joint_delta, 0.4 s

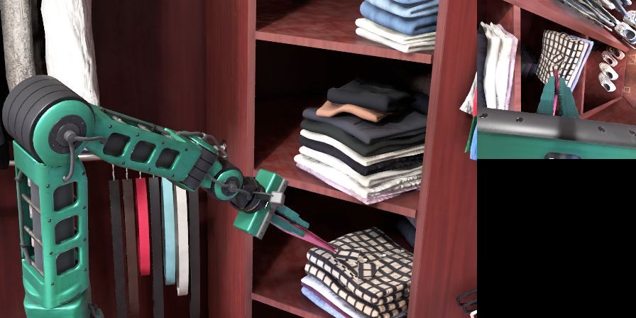R joints 12 -17 -48 136 10 2 78, 458 -549 307, 36 -70 -62, -35 51 -78, 9. Camera -910 -124 1009, 91 -19 -36, -21 -98 1

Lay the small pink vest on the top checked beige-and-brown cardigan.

R546701305524166295429491
